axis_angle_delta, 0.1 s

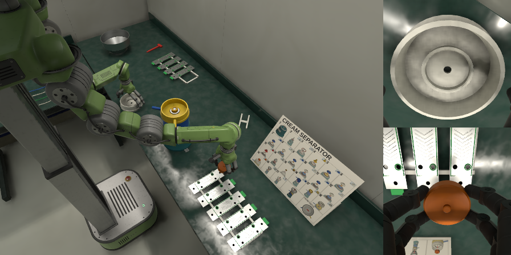R 514 -480 908, 0 0 -100, 0 100 0, 43, tips 19 -29 146, 18 29 146, -18 29 146, -18 -29 146. L 374 289 812, 0 0 -100, -43 90 0, 126, tips 18 89 137, 18 -89 137, -18 -89 136, -18 89 137. Base. Camera 70 -902 1919, 35 54 -77, 83 -56 -2

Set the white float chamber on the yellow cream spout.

right position: 0.0 0.0 0.0; gripper: 2.8; thumb: -0.1 1.1 -0.3; index: 0.2 -1.8 -0.5; middle: 0.2 -1.8 -0.5; ring: 0.2 1.7 -0.5
left position: 0.0 0.0 -0.2; rotation: 0.22 -0.89 0.39 0.1; thumb: 0.0 0.0 0.0; middle: 0.0 0.0 0.0; ring: 0.0 0.0 0.0
base: 0.0 0.0 0.0
